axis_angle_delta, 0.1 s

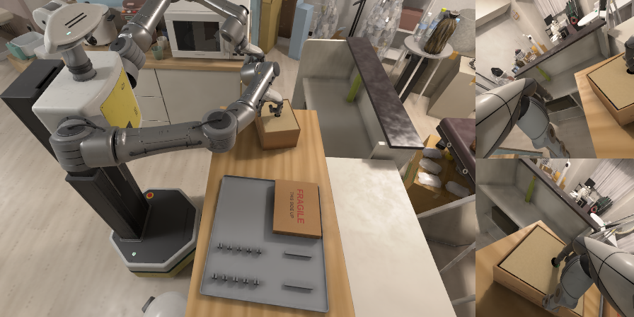R 656 203 133, -10 -2 -99, 99 14 -10, 47, tips 11 7 134, 17 94 135, 7 47 80, -11 43 71. L 594 420 201, 1 0 -100, -96 -29 -1, 73, tips 9 10 133, 16 -111 135, 7 -47 80, -11 -43 71. Base. Camera 538 -669 900, -2 62 -78, 100 2 0

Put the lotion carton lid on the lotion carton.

right position: 0.1 -0.3 1.6; gripper: 5.0; thumb: 0.0 -0.4 0.0; index: 0.0 0.4 0.0; middle: 0.0 0.0 0.0; ring: 0.0 0.0 0.0
left position: 0.0 0.0 0.0; gripper: 7.3; thumb: 0.0 0.0 0.0; index: 0.0 -0.1 0.0; middle: 0.0 0.0 -0.1; ring: 0.0 0.0 0.0
base: 0.0 0.0 0.0
